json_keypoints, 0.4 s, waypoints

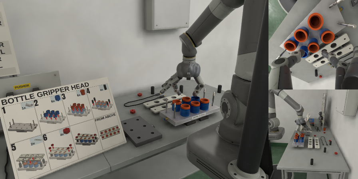R 413 -107 132, 13 -14 -98, 74 67 1, 57, tips 0 -41 175, 30 124 157, 0 39 177, -30 124 157. Base. Camera -268 625 524, 80 -48 -36, -53 -85 -4
{"arm": {"points": [397.1, -90.3, 249.8, 384.7, -132.4, 131.7, 441.5, -81.1, 132.2], "thumb": [0.0, -41.1, 175.5], "index": [30.3, 124.5, 156.8], "middle": [0.0, 38.7, 177.5], "ring": [-30.3, 124.5, 157.3]}, "base": [0.0, 0.0, 0.000]}

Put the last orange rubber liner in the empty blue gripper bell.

{"arm": {"points": [397.0, -90.7, 285.6, 384.3, -133.1, 167.6, 441.6, -81.3, 168.1], "thumb": [0.0, -41.5, 175.5], "index": [30.3, 124.1, 157.2], "middle": [0.0, 39.4, 177.5], "ring": [-30.3, 124.8, 157.1]}}
